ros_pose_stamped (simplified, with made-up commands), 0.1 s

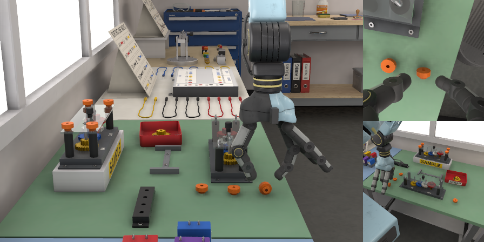R 431 266 56, -2 3 -100, -92 -39 1, 39, tips 0 -32 176, 30 122 159, 0 30 178, -30 124 157. Base. Camera 284 1317 462, 29 -92 -27, -95 -30 -1
pose: {position: {x: 0.4306, y: 0.2664, z: 0.0559}, orientation: {x: -0.834, y: 0.552, z: 0.014, w: 0.006}}
gripper: {position: 0.0387}
thumb: {thumb_x: 0.0000, thumb_y: -0.0321, thumb_z: 0.1757}
index: {index_x: 0.0303, index_y: 0.1223, index_z: 0.1592}
middle: {middle_x: 0.0000, middle_y: 0.0299, middle_z: 0.1781}
ring: {ring_x: -0.0303, ring_y: 0.1245, ring_z: 0.1570}
base: {forward: 0.0000, left: 0.0000, turn_left: 0.000}

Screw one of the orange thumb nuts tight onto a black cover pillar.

pose: {position: {x: 0.4317, y: 0.2645, z: 0.0414}, orientation: {x: -0.831, y: 0.550, z: 0.073, w: 0.040}}
gripper: {position: 0.0374}
thumb: {thumb_x: 0.0000, thumb_y: -0.0313, thumb_z: 0.1757}
index: {index_x: 0.0303, index_y: 0.1248, index_z: 0.1568}
middle: {middle_x: 0.0000, middle_y: 0.0291, middle_z: 0.1781}
ring: {ring_x: -0.0303, ring_y: 0.1246, ring_z: 0.1569}
base: {forward: 0.0001, left: 0.0000, turn_left: 0.000}
